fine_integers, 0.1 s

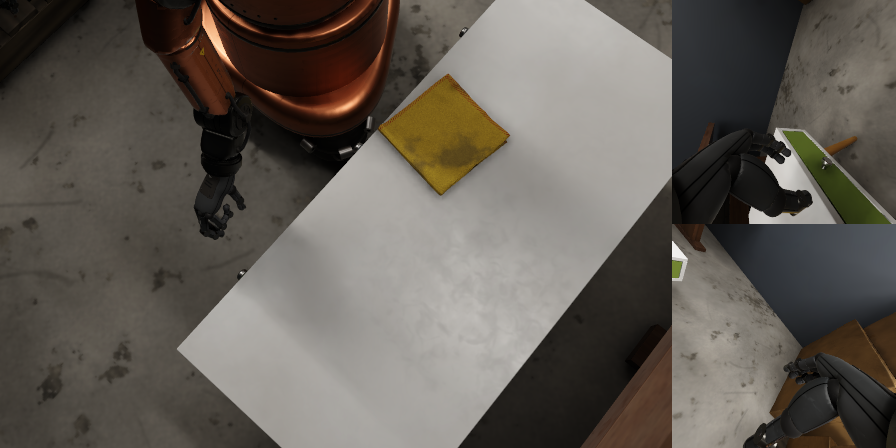R 428 -168 709, -1 0 -100, 100 0 -1, 81, tips 13 -10 103, 18 89 104, 3 90 105, -11 90 102. L 489 292 533, -2 40 -92, -100 -1 1, 46, tips 12 -10 105, 20 -68 105, 5 -69 105, -8 -34 55. Camera 595 685 1678, -18 -20 -96, -66 75 -3
42757,-16827,70941,-22163,-22169,17,8060,1255,-1034,10329,1774,8898,10427,332,8962,10528,-1054,8989,10218,48911,29218,53289,-20040,19974,4344,4566,1246,-1022,10460,1957,-6815,10544,520,-6881,10500,-842,-3395,5538

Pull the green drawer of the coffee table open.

42760,-16812,70934,-22162,-22167,18,8060,1251,-1032,10330,1776,8896,10428,329,8961,10529,-1056,8987,10219,52825,28794,50769,-19777,19619,4459,4641,1262,-957,10462,1954,-6834,10545,518,-6898,10503,-842,-3398,5609
